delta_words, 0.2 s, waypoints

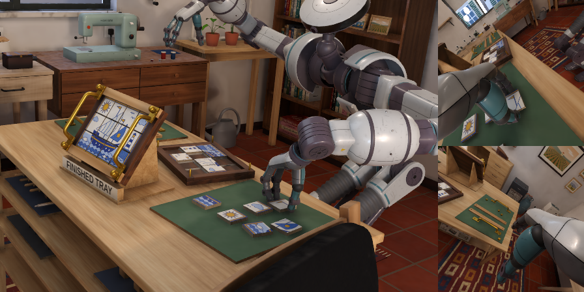R -103 399 2404, 0 100 0, -84 0 -55, 119, tips 21 -14 152, 30 130 154, 6 130 155. L 224 663 1519, -1 100 2, 54 2 -84, 53, tips 22 -18 153, 30 -91 155, 6 -92 154. Base. Camera 693, 2 32 95, 100 -8 0

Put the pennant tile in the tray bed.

R right 0t500500500i500500500m500500500 L up 1 close 16t500494499i500505499m500502500 B500500500
